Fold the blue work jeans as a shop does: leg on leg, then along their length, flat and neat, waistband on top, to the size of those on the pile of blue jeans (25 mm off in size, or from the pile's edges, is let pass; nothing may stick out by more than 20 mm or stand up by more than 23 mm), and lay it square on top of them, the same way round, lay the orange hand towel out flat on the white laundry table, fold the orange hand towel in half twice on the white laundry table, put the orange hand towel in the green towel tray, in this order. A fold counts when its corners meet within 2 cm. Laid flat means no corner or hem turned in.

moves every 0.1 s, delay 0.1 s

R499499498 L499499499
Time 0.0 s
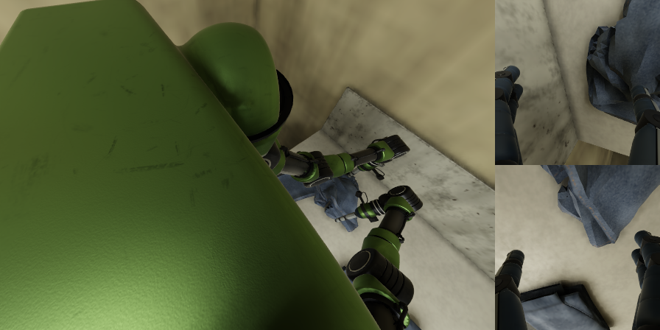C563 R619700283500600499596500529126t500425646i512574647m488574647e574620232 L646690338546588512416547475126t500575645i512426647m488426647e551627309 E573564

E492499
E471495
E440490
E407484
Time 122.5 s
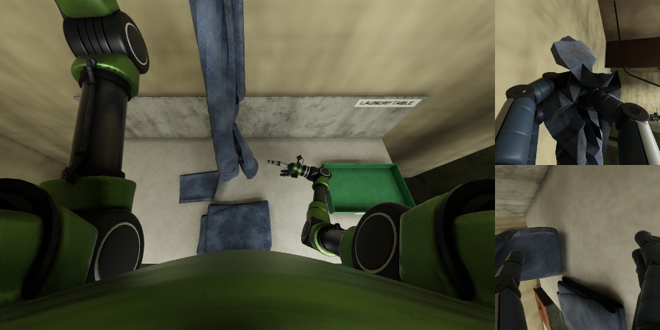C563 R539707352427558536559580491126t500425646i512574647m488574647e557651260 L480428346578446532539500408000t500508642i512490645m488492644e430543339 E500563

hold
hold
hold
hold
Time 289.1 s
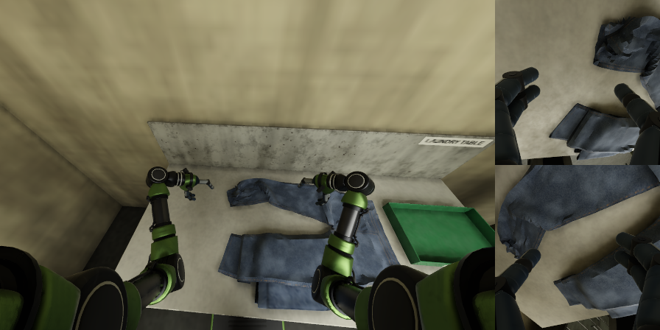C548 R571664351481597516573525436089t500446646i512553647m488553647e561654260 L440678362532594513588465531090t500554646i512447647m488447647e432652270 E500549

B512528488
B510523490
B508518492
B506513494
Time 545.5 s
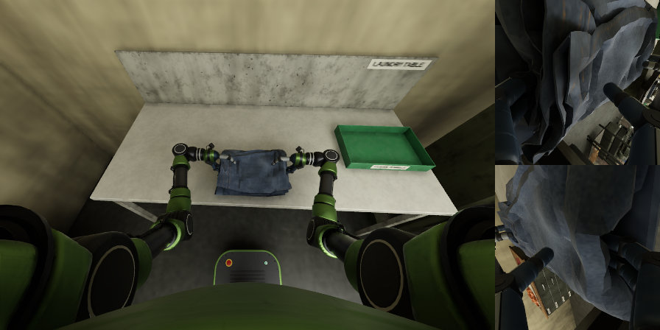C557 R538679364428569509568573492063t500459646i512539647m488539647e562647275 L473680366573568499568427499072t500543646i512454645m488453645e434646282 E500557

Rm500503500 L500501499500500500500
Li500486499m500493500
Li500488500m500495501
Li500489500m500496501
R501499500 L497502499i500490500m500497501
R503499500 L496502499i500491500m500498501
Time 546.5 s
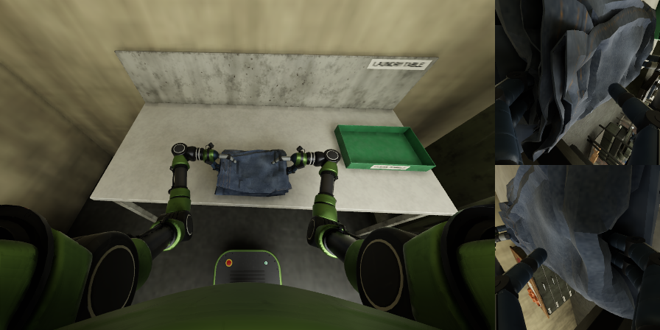C557 R539679363428569508568573491074t500454646i512544647m488545647e562647275 L472680366573569500569427499077t500546646i512453646m488451647e434646282 E500557

R515498499500503498500 L480500499500499501500i500492500m500501500
R517498499 L480499499500499501500i500495500m500502500
R518497499500503498500 L480499499500498501500i500496500m500503500
R518497499 L480499500i500497500m500503500
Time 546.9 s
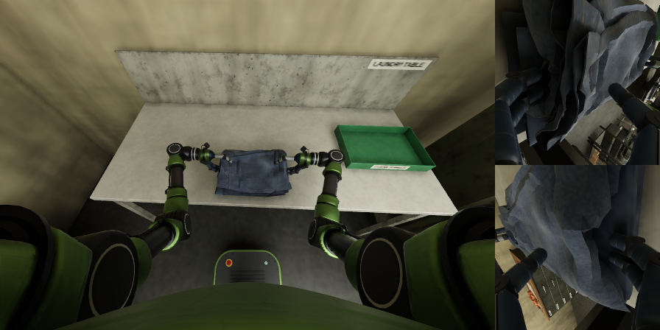C557 R544678363429570510569572489074t500454646i512544647m488545647e563647275 L466680366572569500569428500078t500546646i512451647m488452647e432645282 E500557

R518496498500503499500 L481498499500498501500i500503500
R518495498500503499500 L481496499500498502500i500507500
R518492498500504498500 L483494498500497502500
R517490498499504498500 L484491499500496502500
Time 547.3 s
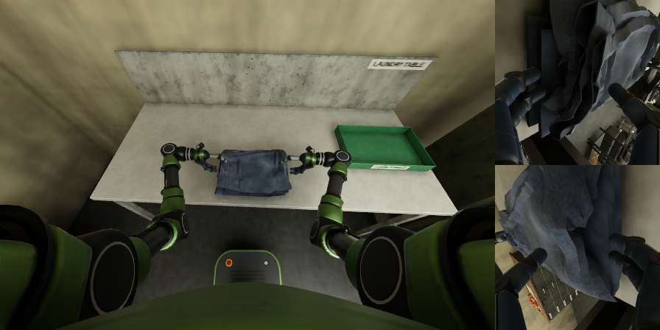C557 R550677363430571512569571487074t500454646i512544647m488545647e565647274 L460680366571570502570429501077t500546646i512450647m488454647e430645282 E500557

R516488498499504498500 L485489499500496502500i500502500
R515488498499504498500 L486487499500496502500
R515487498500505498500 L486486499500495502500
R515487498500505498500 L486486499500495502500
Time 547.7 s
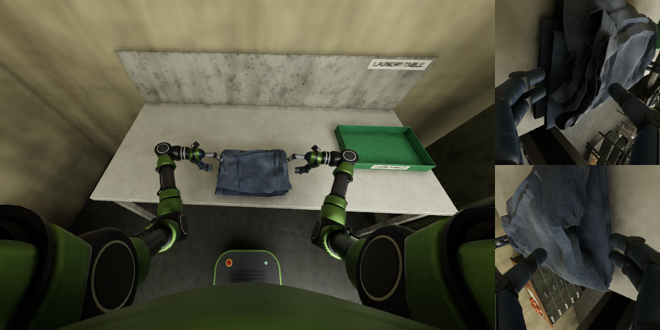C557 R556674363432572515570569483074t500454646i512544647m488545647e566647274 L455677366569572505572430505075t500546646i512454647m488454647e429646281 E500557

R514487498500505498500 L487487499500495502500
R512489498500504498500 L488489498500496502500
R510491499500503498500 L490491498
R508493499500502499500 L493494498500498501500
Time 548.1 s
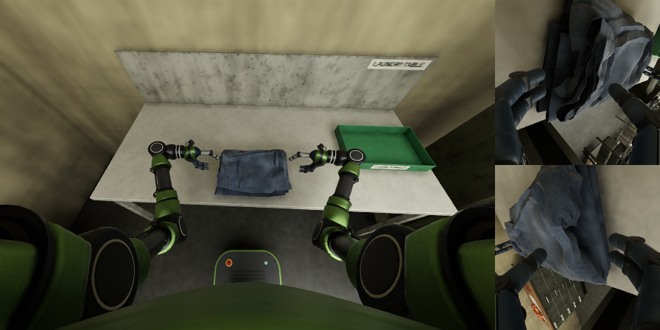C557 R560670363435574518571567479074t500454646i512544647m488545647e567648272 L450672366567573509573432509075t500546646i512454647m488454647e428646279 E500557

R505494500 L496495499
R503496499500501500500
R501498499
L499499499
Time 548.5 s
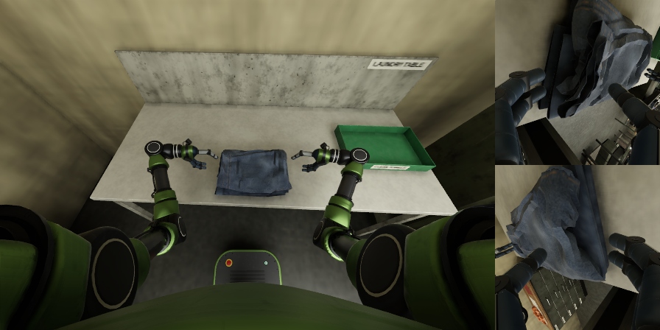C557 R563668363436574520571567477074t500454646i512544647m488545647e567647272 L449671366566574510573433510075t500546646i512454647m488454647e428646278 E500557

hold
hold
R499498499501499499500t500501500i500499500m500499500 L505497501500500501500t500499500i500501500m500501500
R499497499501498497500t500506500i500495500m500496500 L511495504t500495500i500504500m500504500
R498494499503497495500t500507500m500493500 L519491508500500502500t500493500i500507500m500507500
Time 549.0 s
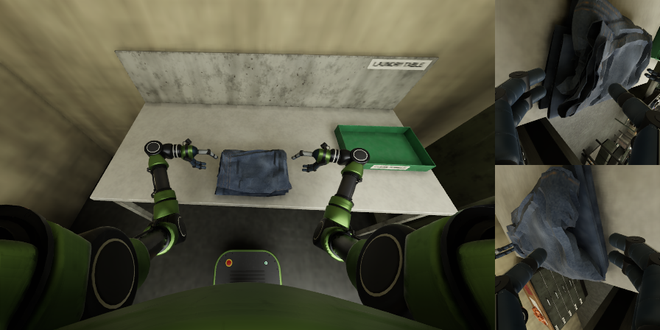C557 R563668363436575520571567477074t500454646i512544647m488545647e567648272 L449671366566574510574433510075t500546646i512455647m488454647e428646279 E500557

R497492499504496494500t500512500i500491500m500488500 L526488512500500503500t500499500i500501500m500502500
R496491499505494492500t500512500i500488500m500488500 L534484516500499503500t500494499i500505499m500506499
R494491499505494491500t500512500i500488500m500488500 L542483518500499504500t500493500i500506500m500506500
R493492499502498491500t500511500i500488500m500488500 L548487518499498504500t500488500i500512500m500512500
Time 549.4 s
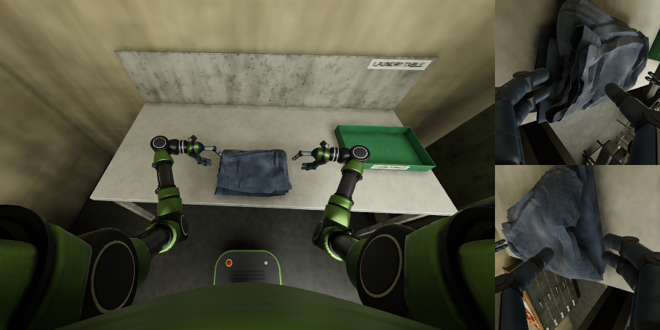C557 R562666363440578520576563483053t500465646i512536647m488535647e567647273 L456667370564576510575435510066t500542646i512459647m488459647e430646281 E500557

R492494499498503491500t500506500i500488500m500488500 L553492516498497504500t500488500i500512500m500512500
R491496498495507491500t500506500i500495500m500494500 L554498513497497504500t500488500i500512500m500512500
R490498498494508491500t500506500i500495500m500494500 L555500511497496504500t500488500i500512500m500512500
R490498498494509492500t500506500i500495500m500495500 L555500511497496504500t500493500i500512500m500511500
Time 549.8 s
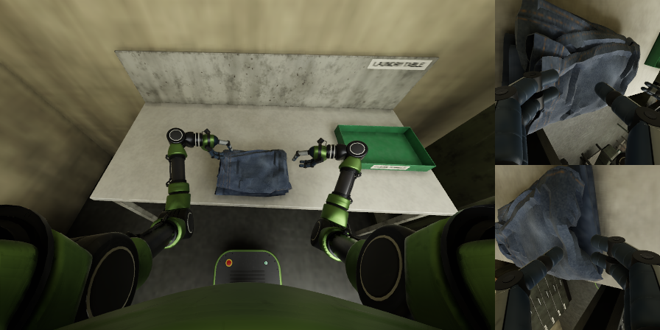C557 R560665362449584520582554482030t500475646i512523647m488522647e565648272 L472665375560579509578439514039t500528646i512471647m488472646e435645284 E500557

R490499499494509492500t500506500m500494500 L555500510496495503500t500496499i500503500m500503500
R490499499493509492500t500505500i500495500m500494500 L555500510496496503500t500497500i500502500m500502500
R490499499493509492500t500506500i500495500m500494500 L555501509496496503500t500495500i500505500m500505500
R490498499493509492500t500505500i500495500m500495500 L555502509497496504500i500505500m500505500
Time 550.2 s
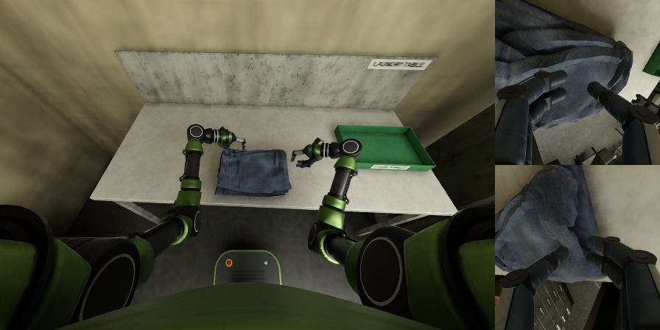C557 R557665362459589518584545470018t500482646i512518647m488516647e562649270 L490665379556582508580444520024t500520645i512480647m488480647e442644287 E500557

R489498499494510492500t500506500i500495500m500494500 L555502509497495504500t500495500i500505500m500505500
R489498499494510492500t500506500i500495500m500494500 L555502508497495504500t500495500i500505500m500505500
R489499499494509492500t500506500i500495500m500494500 L555502508496495504500t500495500i500505500m500505500
R489500499493510492500t500506500i500495500m500494500 L555503508496495504500t500495500i500505500m500505500
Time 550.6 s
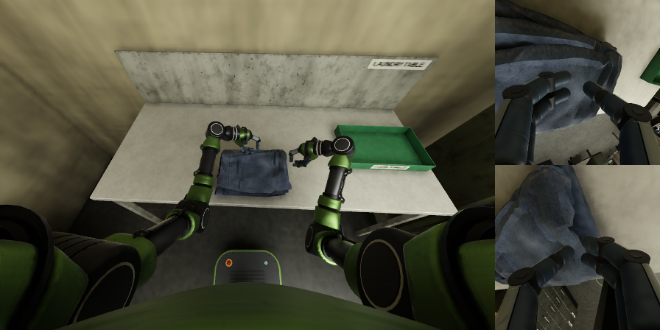C557 R554665362469594514584534458005t500489646i512513647m488510647e559649269 L508666382552585507582448526012t500515645i512485647m488485647e449641291 E500557

R489501499493510492500i500495500 L555503509496496504500t500495500i500505500m500505500
R486505498495507494500i500495500 L554508508t500495500i500505500m500505500
R484509496497504496500t500503499i500498499m500497499 L551513507499498501500t500495500i500505500m500505500
R483512495t500504498i500497499m500496498 L545517505t500499500i500501500m500501500
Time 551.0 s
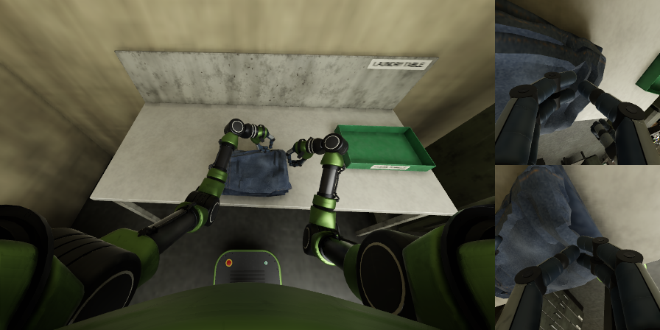C557 R550665362478597510582524447000t500494646i512507647m488505647e557650269 L526668385547588505583454532001t500509645i512491647m488491647e458636296 E500557

R484512495t500506497i500497498m500495497 L537518504t500495498i500504498m500504498
R487510496t500509495i500494497m500492496 L528515503t500491496i500508497m500507497
R490508497t500510495i500493497m500492496 L519512502t500486493i500511495m500511495
R494505498t500511494i500492496m500490495 L511507501
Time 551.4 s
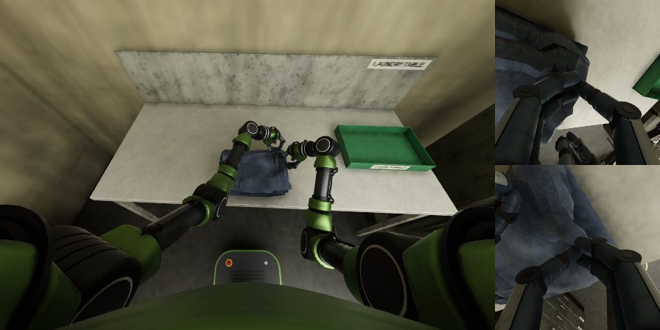C557 R545669361480598509581521446000t500496645i512505646m488504646e555651267 L540674386547588505582454533000t500504644i512495646m488495646e464632300 E500557

Rt500511494i500492496
Rt500511494
Lt500491495
hold
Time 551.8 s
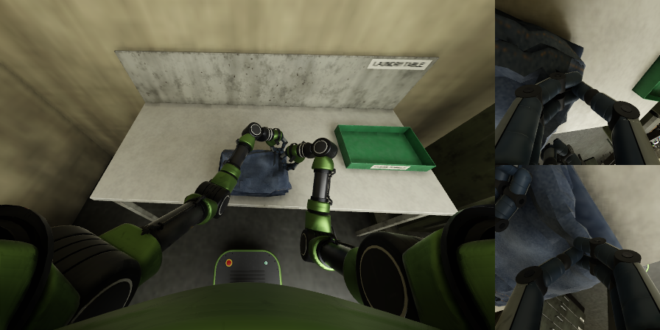C557 R544671361480598509581522446000t500498644i512504645m488503646e555651266 L543676387547588505582454533000t500502643i512496645m488496645e466631301 E500557

hold
R499501500 L500502499
R499504500 L500506499
R499507500 L501511499
R499510500501500500500 L501515499
R500511500 L501518499
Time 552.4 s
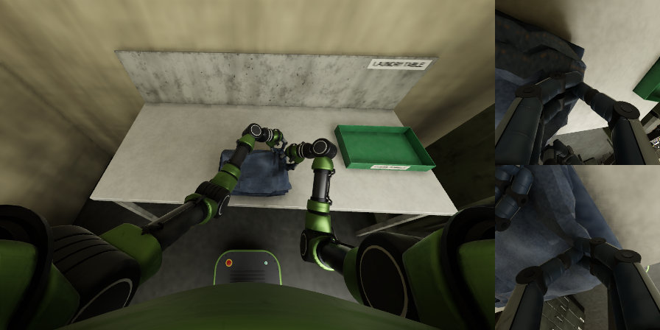C557 R544672361480598509581522446000t500498644i512504645m488503646e554651265 L543677387547588505582454533000t500502643i512496645m488496645e466631301 E500557

R500511500 L501518500
R501510500t500512495m500489496 L501516500
R500508499 L500513499
R500505499 L500509499
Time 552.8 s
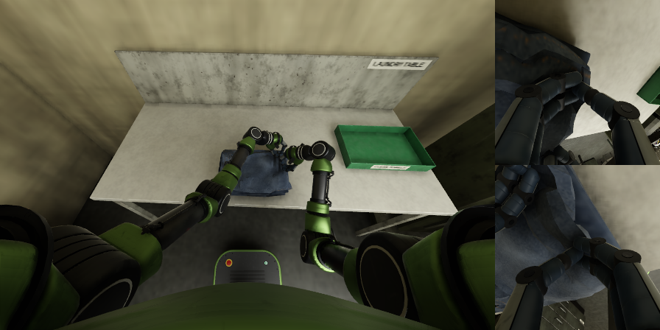C557 R544676362480597510581522446000t500498644i512504645m488503646e554651264 L544683387547588505582454533000t500502643i512496645m488496645e467629302 E500557

Rt500511494m500489495
Ri500492497
Lm500507497
hold
hold
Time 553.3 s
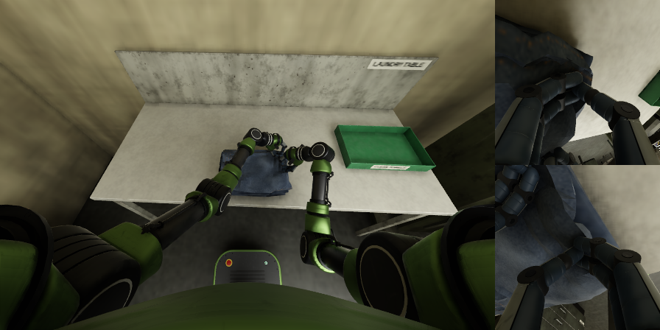C557 R544677362480597510581522446000t500499644i512504645m488503647e554651264 L544685388547588506582454533000t500502643i512497645m488497645e467629303 E500557

Rt500511494
hold
hold
hold
L500503498
hold
hold
L499502498
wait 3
L500502498
hold
hold
R499502499
R499505499
R499509499
R499511499
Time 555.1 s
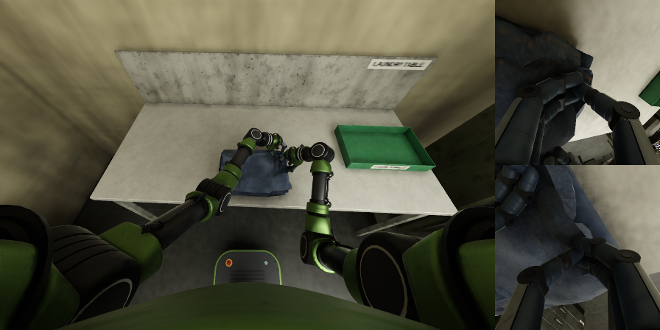C557 R544678362480597510581522446000t500499644i512504645m488503647e554651264 L544685388547588506582454533000t500502643i512497645m488497645e467629303 E500557

R499512499
R499513499500499500500
R499512499
R499511499
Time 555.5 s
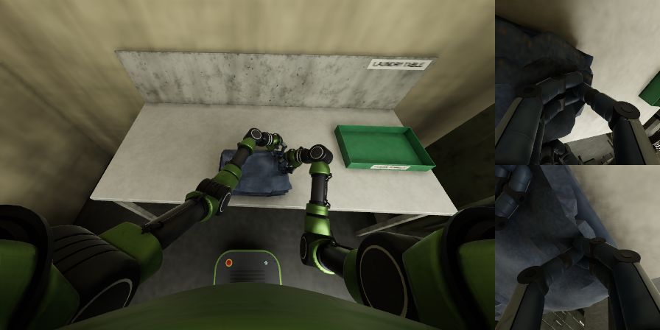C557 R544681362480597510581522446000t500499644i512504645m488503646e554651263 L544685388547588506582454533000t500502643i512497645m488497645e467629303 E500557

hold
L499503498
hold
R499504499
hold
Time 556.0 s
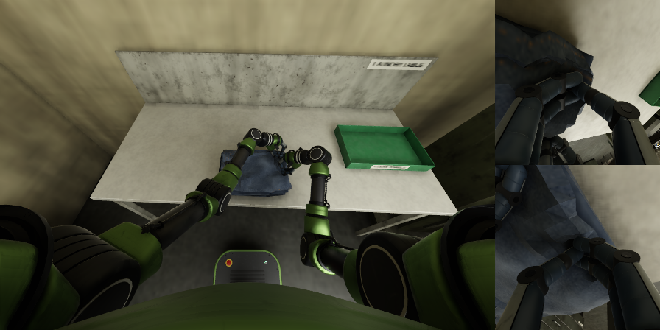C557 R544683362480597510582522447000t500498644i512504645m488502646e554651263 L544685388547588506582454533000t500502643i512497645m488497645e467629303 E500557

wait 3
R499502499 Lt500490495
hold
R499501499
R499501499
hold
R499501499
R499500499
hold
hold
R499501498
R500501495
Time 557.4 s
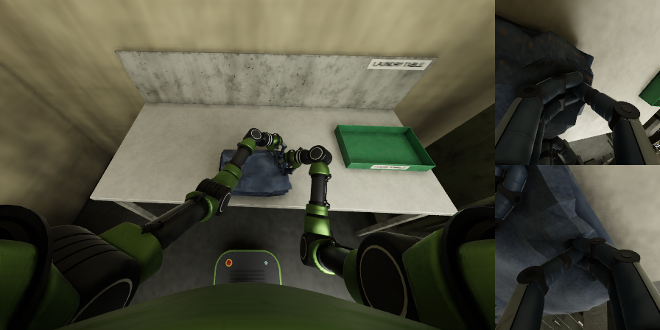C557 R544683362480597509582522447000t500498644i512504645m488502646e554651263 L544685388547588506582454533000t500502643i512497645m488497645e467629303 E500557

R500501491
R501501487
R501501485
R502501484
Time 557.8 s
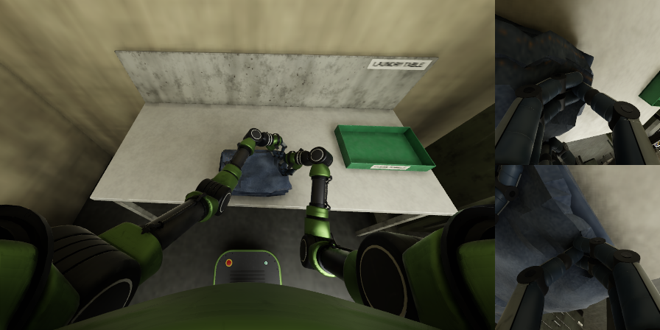C557 R544683359480597510582522447000t500498644i512504645m488502646e554652261 L544685387547588506582454533000t500502643i512497645m488497645e467629302 E500557

R502501485
R502501485
R501501485
R501500485
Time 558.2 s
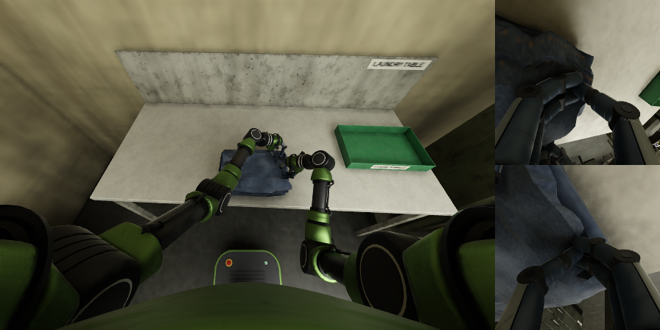C557 R545683355480597510582522447000t500498644i512504645m488502646e553652257 L544685388547588506582454533000t500502643i512497645m488497645e467629302 E500557

R501501485
R502501485
R502501485
R502501485
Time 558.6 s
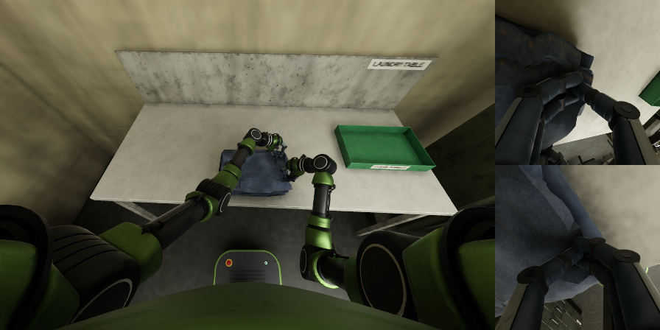C557 R546683351480597510582522447000t500498644i512504645m488502646e553653253 L544685388547588506582454533000t500502643i512497645m488497645e467629303 E500557

R502501485
R502501485
R502501485
R502500485
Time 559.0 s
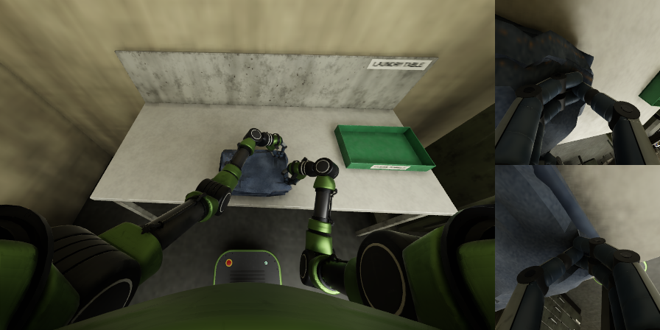C557 R547683346480597510582522447000t500498644i512504645m488502646e552653250 L544685388547588506582454533000t500502643i512497645m488497645e467629303 E500557

R502501486
R502501485
R502501486
R501500489
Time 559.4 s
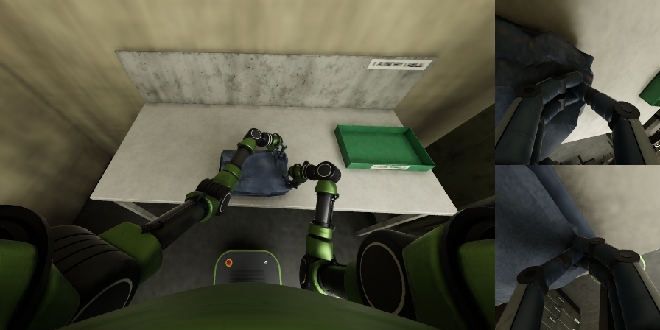C557 R547683342480597510582522447000t500498644i512504645m488502646e551653246 L544685388547588506582454533000t500502643i512497645m488497645e467629303 E500557

hold
hold
hold
hold
R500495500
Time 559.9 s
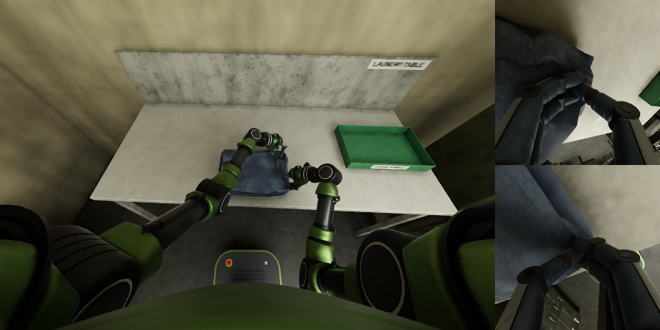C557 R548683340480597509582522447000t500498644i512504645m488502646e551654244 L544685388547588506582454533000t500502643i512497645m488497645e467629303 E500557

R501490500500501500500
R503482500
R505477501500501501500
R509477508503498505500
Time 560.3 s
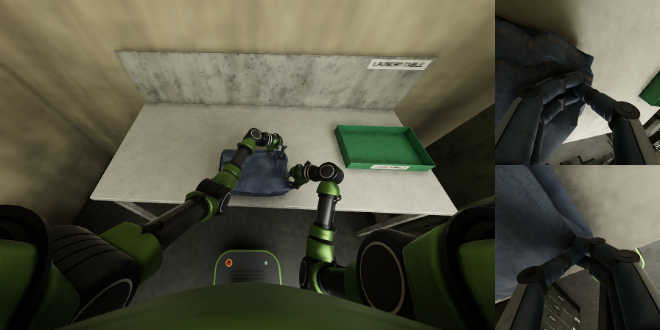C557 R548680340480597510581522446000t500498644i512504645m488502646e551654244 L544685388547588506582454533000t500502643i512497645m488497645e467629303 E500557

R514481516505496509500
R518485524508494513500
R520488529509492516500t500502499i500499500m500498499 L500503498
R521489530510492517500
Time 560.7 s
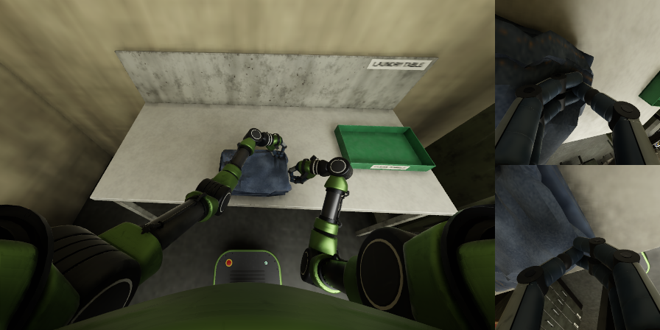C557 R553673346470594514581533451000t500498644i512504645m488502646e553653250 L544685388547588506582454533000t500502643i512497645m488497645e467629303 E500557

R521490530511492517500m500497498
R519491526510493515500t500504498i500497499
R516492522509493513500m500496498
R512493517507495510500t500505497i500496498m500495497
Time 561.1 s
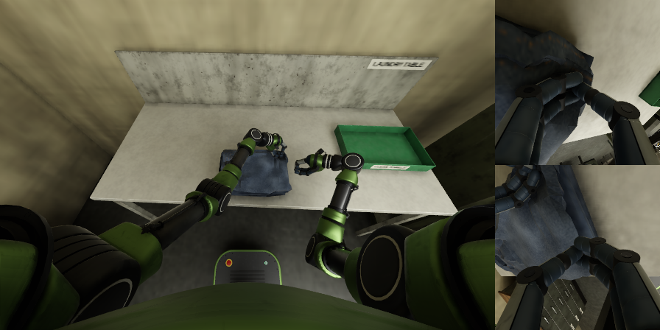C557 R559670355451585521577553464000t500497645i512505646m488503646e559652261 L544685388547588506582454533000t500502643i512497645m488497645e467629303 E500557

R509495513505496508500
R505496508t500506497m500494497
Rt500509496i500494497m500492497
Rt500510495i500493496m500491496
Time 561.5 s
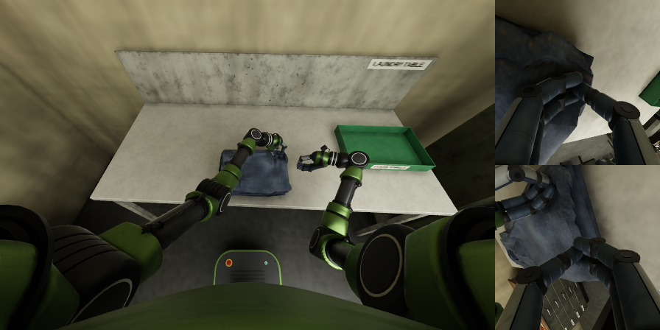C557 R562669360443579523573561470000t500498644i512504646m488503646e563650266 L544685388547588506582454533000t500502643i512497645m488497645e467629302 E500557

Rt500508496i500494497m500492497
Rt500507497i500495498m500493497
Rt500507496
hold
Rt500506497i500495498m500494497
R499500499t500507496m500493496
Rt500508496i500494497
Rm500492496
Rt500509495i500493496m500491496
Ri500493497
Rt500510495i500493497
hold
R496500498499500499500 L499500498
R492500496498500496500t500509495 L499496498
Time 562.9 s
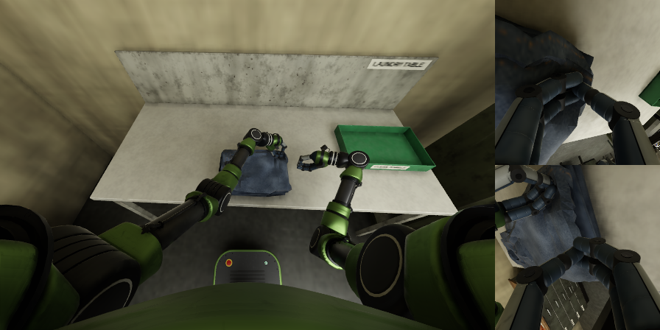C557 R562669360443579523573561470000t500499644i512504645m488503646e564650267 L544685388547588506582454533000t500502643i512497645m488497645e467629303 E500557

R486501492496499492500t500509496 L498489497
R480501487495499488500 L498482496
R477502484494500486500 L498478492
R475504484493501486500t500507496i500494498m500493497 L497478487
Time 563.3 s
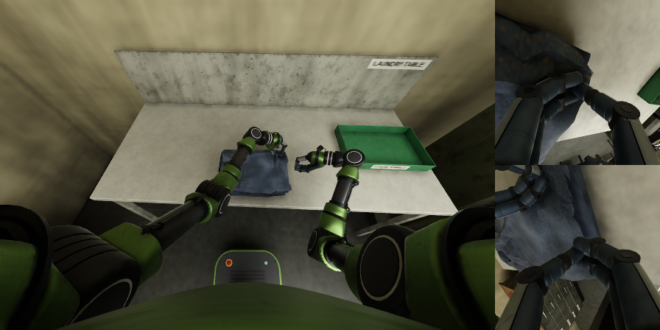C557 R557669357450585519579553468000t500499644i512504645m488503646e561650265 L543682387547588505582454533000t500502643i512497645m488497645e466630301 E500557

R477506486493503488500t500506497i500495498 L498482480500501500500
R479508488493504490500m500494497 L498490474
R482509490494506492500m500493497 L499496470
R483510491494506492500 L498499468
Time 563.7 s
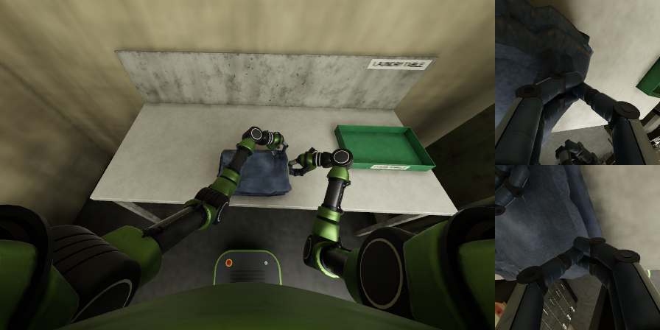C557 R551672353463592513584539462000t500498644i512504646m488503646e557652261 L543677381547588505583454532000t500502643i512497645m488497645e465634296 E500557

R485514492495506494500 L498504472
R489520494 L498512480
R493524496 L500518488
R496522498 L501519494
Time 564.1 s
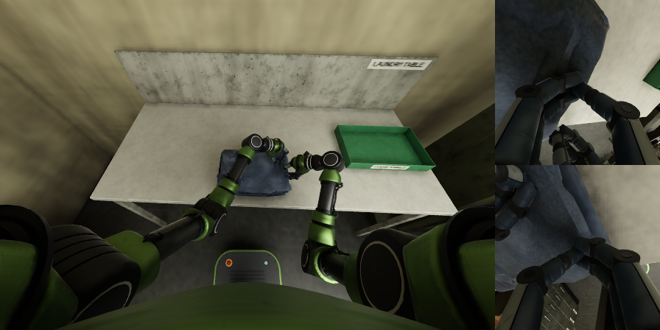C557 R546677351469595510583532455000t500498644i512504646m488503646e554653257 L543679373547588505583454532000t500502643i512497645m488497645e463640289 E500557

R497516498 L501515497
Rt500511494i500492496m500489495 L500509498
hold
R499501499
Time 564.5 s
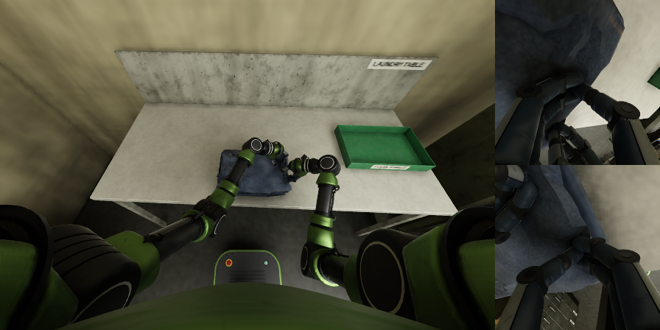C557 R546682351469595510583532455000t500499644i512504645m488502646e554653255 L543683372547588505583454532000t500502643i512498645m488497645e462640288 E500557

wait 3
R500500499
R500501499
hold
hold
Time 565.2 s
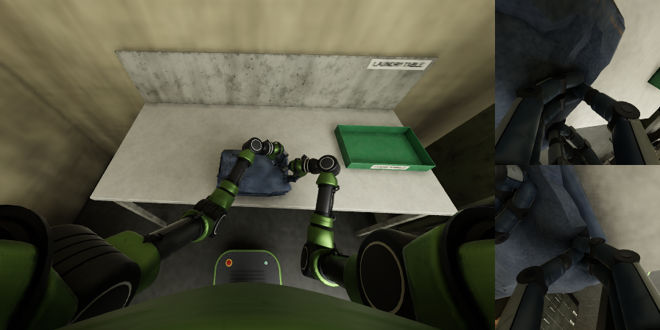C557 R546683351469595510583532455000t500499644i512503645m488502646e554653255 L543683372547588505583454532000t500502643i512498645m488497645e463640288 E500557

R499501499
hold
R499501499
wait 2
R499501499
hold
R499502499
L500501499
hold
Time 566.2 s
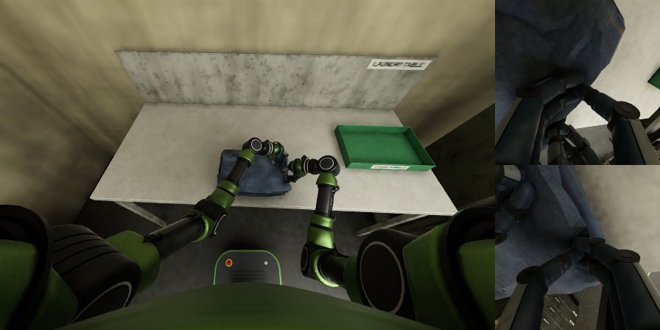C557 R546683351469595510583532455000t500499644i512503645m488502646e554653255 L543683372547588505583454532000t500502643i512498645m488497645e463640288 E500557

hold
L499501498
hold
R499502499 L499501501
L500501505
L501501509
L502501511
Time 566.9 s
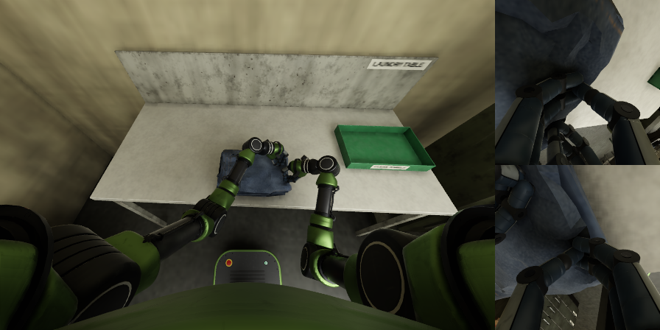C557 R546683351469595510583532455000t500499644i512503645m488502646e554653255 L543683373547588505583454532000t500502643i512498645m488497645e463640289 E500557

L502500512
L502500513
L501500513
L501500513
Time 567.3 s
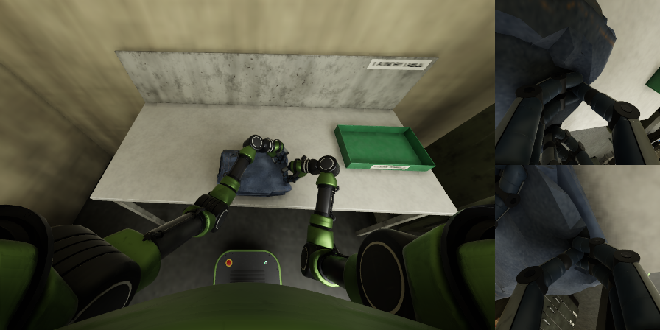C557 R546683351469595510583532455000t500499644i512503645m488502646e554653255 L544683376547588505583454532000t500502643i512497645m488497645e464637292 E500557

L501500513
L501500513
L501500512
L501500512
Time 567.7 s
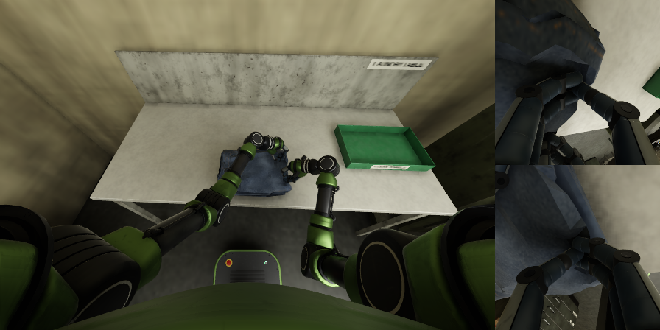C557 R546683351469595510583532455000t500499644i512503645m488502646e554653255 L545683381547588505583454532000t500502643i512497645m488497645e466634296 E500557

L501500512
L501500512
L502500512
L502500512
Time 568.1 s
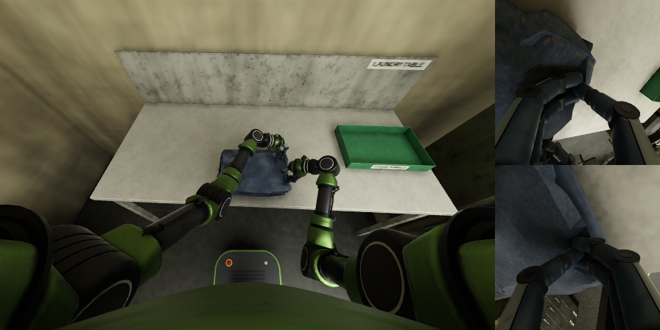C557 R546683351469595510583532455000t500499644i512503645m488502646e554653254 L545683385547588505583454532000t500502643i512497645m488497645e467631300 E500557

L502500512
L501500512
L501500512
L501500511
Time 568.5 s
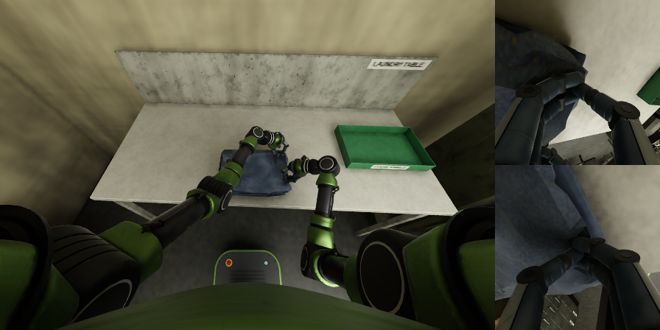C557 R546683351469595510583532455000t500499644i512503645m488502646e554653254 L546683389547588505583454532000t500502643i512497645m488497645e469626305 E500557

L501500511
L502500511
L501500509
L500499506
